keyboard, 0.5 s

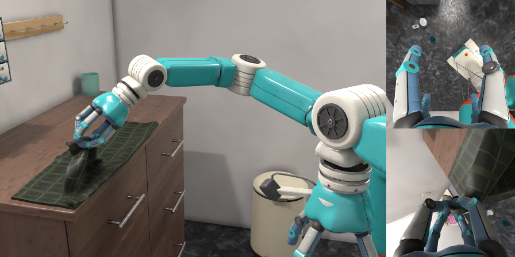R -250 333 825, -69 63 -37, 72 52 -46, 2, tips 0 -7 120, 11 0 120, 0 8 120, -5 0 119. L 185 363 446, 0 100 0, -51 0 86, 126, tips 0 73 123, 73 0 123, 0 -73 123, -73 0 123. Camera 1249, 0 35 94, 100 0 0

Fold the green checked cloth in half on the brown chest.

R> d40 f1 s4 k1 j1 x2
